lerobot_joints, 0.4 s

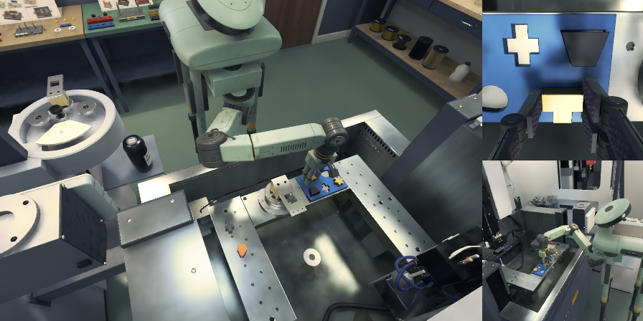R joints 41 110 -72 112 -65 97 76, 617 140 38, 0 0 -100, -1 -100 0, 37. Torso joints 619. Base. Camera 965 -320 814, -54 25 -80, 39 92 3
{"j1.pos": 41.5, "j2.pos": 110.3, "j3.pos": -72.4, "j4.pos": 112.4, "j5.pos": -64.6, "j6.pos": 97.4, "j7.pos": 76.1, "grip.pos": 31, "t1.pos": 618.9, "forward.pos": 0.0, "left.pos": 0.0, "turn_left.pos": 0.0}

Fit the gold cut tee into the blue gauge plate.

{"j1.pos": 41.5, "j2.pos": 110.3, "j3.pos": -72.5, "j4.pos": 112.5, "j5.pos": -64.7, "j6.pos": 97.3, "j7.pos": 76.2, "grip.pos": 44, "t1.pos": 618.8, "forward.pos": 0.0, "left.pos": 0.0, "turn_left.pos": 0.0}
